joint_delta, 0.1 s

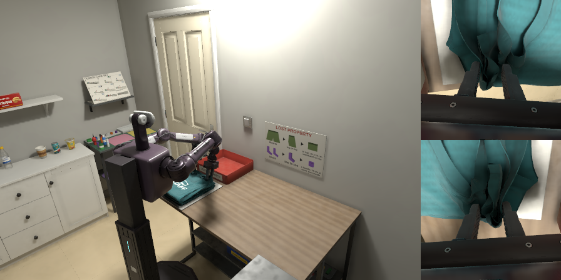R joints 106 8 -130 68 -66 44 71, 526 -90 91, -29 7 -95, 93 -22 -30, 31. L joints 97 -11 -144 35 -81 57 -155, 571 92 91, -29 7 -95, -93 22 30, 31. Torso joints 708. Base. Camera -857 -1114 1100, 75 54 -39, 56 -83 -7

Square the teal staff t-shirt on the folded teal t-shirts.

R499506508498500477496500 L508515527515522466523500 B500500500
